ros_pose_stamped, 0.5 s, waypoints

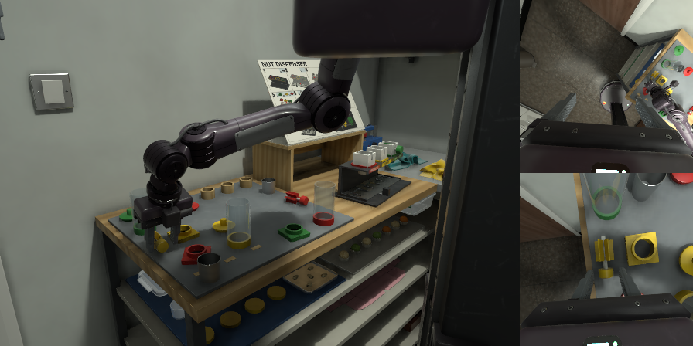R 475 -96 37, 25 -16 -95, -51 -86 1, 46. L 520 203 457, 0 0 -100, 0 -100 0, 110. Base. Camera 27 487 411, 33 -90 -30, -94 -34 -1
right_pose: {position: {x: 0.4747, y: -0.0960, z: 0.0370}, orientation: {x: 0.953, y: -0.263, z: 0.146, w: 0.044}}
right_gripper: {position: 0.0456}
left_pose: {position: {x: 0.5198, y: 0.2034, z: 0.4574}, orientation: {x: 1.000, y: 0.000, z: 0.000, w: 0.000}}
left_gripper: {position: 0.1100}
base: {forward: 0.0000, left: 0.0000, turn_left: 0.000}

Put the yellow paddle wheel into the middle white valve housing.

right_pose: {position: {x: 0.4741, y: -0.0950, z: 0.0263}, orientation: {x: 0.953, y: -0.263, z: 0.146, w: 0.042}}
left_pose: {position: {x: 0.5195, y: 0.2037, z: 0.4577}, orientation: {x: 1.000, y: 0.000, z: -0.001, w: 0.000}}
base: {forward: 0.0001, left: 0.0000, turn_left: 0.000}
